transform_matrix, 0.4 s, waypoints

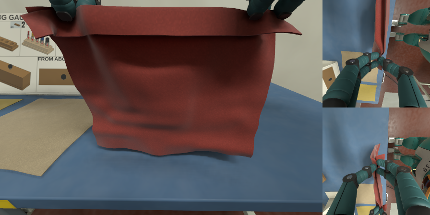R 347 -97 1075, 1 1 -100, -100 1 -1, 0, tips 0 -8 146, 12 9 147, -12 7 147. L 351 87 1073, 2 3 -100, -100 -1 -2, 0, tips 0 11 144, 12 -2 146, -12 -1 146. Base. Head 0 29. Camera 198 0 1042, 88 0 -48, 0 -100 0
right matrix: -0.005 -1.000 0.010 0.347 -1.000 0.006 0.006 -0.097 -0.006 -0.010 -1.000 1.075; gripper: 0.000; thumb: 0.000 -0.008 0.146; index: 0.012 0.009 0.147; middle: -0.012 0.007 0.147
left matrix: 0.013 -1.000 0.023 0.351 -1.000 -0.012 0.026 0.087 -0.026 -0.023 -0.999 1.073; gripper: 0.000; thumb: 0.000 0.011 0.144; index: 0.012 -0.002 0.146; middle: -0.012 -0.001 0.146
base: 0.000 0.000 0.000
head: 0.001 0.499

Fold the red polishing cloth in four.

right matrix: -0.007 -1.000 0.005 0.342 -1.000 0.007 0.004 -0.097 -0.004 -0.005 -1.000 1.084; thumb: 0.000 0.015 0.133; index: 0.012 -0.008 0.139; middle: -0.012 -0.010 0.138
left matrix: 0.012 -1.000 0.015 0.349 -0.999 -0.012 0.037 0.087 -0.037 -0.016 -0.999 1.082; thumb: 0.000 -0.007 0.135; index: 0.012 0.012 0.139; middle: -0.012 0.014 0.138
head: 0.002 0.498
